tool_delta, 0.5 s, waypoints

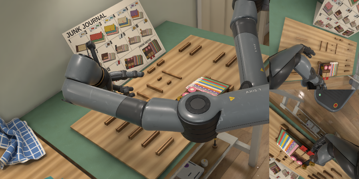R 175 721 793, -76 13 63, 11 99 -7, 11, tips 17 34 123, 25 61 124, 6 61 124, -13 41 67. L -85 595 803, 88 34 32, 43 -86 -28, 83, tips 17 3 123, 28 -96 125, 6 -97 125, -13 -40 67. Base. Camera 1581, -9 61 79, 99 14 0

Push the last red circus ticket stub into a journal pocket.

R501500503500500500499t500500500i499499500m500500500r500500500 L500500500500500500499t500500500i500501500r500500500 B500500500
